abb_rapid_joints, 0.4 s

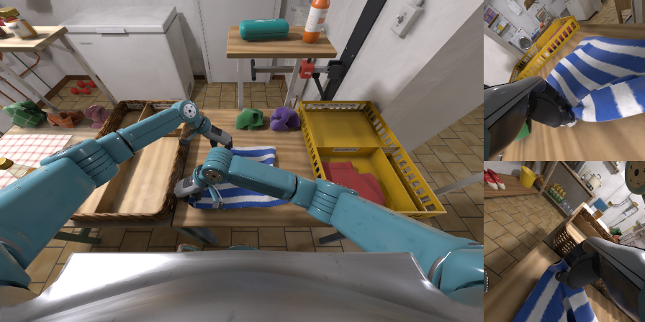R joints 45 -1 -73 91 46 -66 -14, 314 162 51, 0 0 -100, -1 100 0, 3, tips 16 41 123, 22 57 125, 5 59 125. L joints 63 23 -70 65 91 -62 -61, 517 79 40, 0 1 -100, 0 100 1, 1, tips 14 -34 126, 20 -50 126, 4 -51 126. Torso joints 338. Base. Head 0 57. Camera 127 0 580, 54 0 -84, 0 -100 0
T_ROB_R: MoveAbsJ [44.7,-0.8,-72.5,91.1,46.2,-66.4,-13.8], vmax, fine, tool0;
T_ROB_R: g_MoveTo 2.9;
T_ROB_R: Set_thumb [15.8,40.5,122.8];
T_ROB_R: Set_index [21.5,57.4,124.8];
T_ROB_R: Set_middle [4.7,59.4,124.8];
T_ROB_L: MoveAbsJ [62.5,23.0,-69.8,65.4,91.4,-61.6,-61.3], vmax, fine, tool0;
T_ROB_L: g_MoveTo 1.3;
T_ROB_L: Set_thumb [14.4,-34.5,125.6];
T_ROB_L: Set_index [20.5,-50.3,125.6];
T_ROB_L: Set_middle [3.8,-51.3,126.2];
Set_torso [338.3];
Set_base [0.0,0.0,0.0];
Set_head [0.0,57.3];

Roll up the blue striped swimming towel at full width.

T_ROB_R: g_MoveTo 0.0;
T_ROB_R: Set_thumb [17.0,51.8,118.5];
T_ROB_R: Set_index [20.3,49.9,121.8];
T_ROB_R: Set_middle [4.8,56.0,123.4];
T_ROB_L: MoveAbsJ [64.9,21.0,-72.9,64.6,87.0,-63.3,-56.6], vmax, fine, tool0;
T_ROB_L: g_MoveTo 8.1;
T_ROB_L: Set_thumb [15.6,-33.7,123.5];
T_ROB_L: Set_index [21.1,-61.1,125.1];
T_ROB_L: Set_middle [4.4,-61.1,124.7];
Set_base [0.0,-0.2,0.0];
